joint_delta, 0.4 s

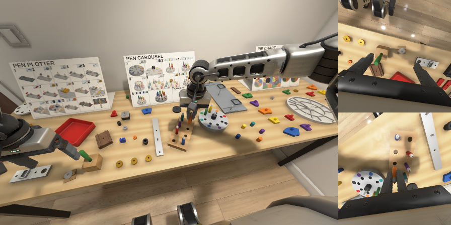R joints 102 43 -113 104 -85 73 -105, 439 -184 896, 1 0 -100, 27 96 0, 12. L joints 106 77 -111 128 -91 83 -129, 331 297 922, 0 0 -100, 0 100 0, 110. Torso joints 393. Base. Head -12 45. Camera 119 -17 1269, 69 -15 -71, -21 -98 0

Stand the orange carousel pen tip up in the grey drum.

R561551509467557559513488 L501500501500501501500500 B500500500
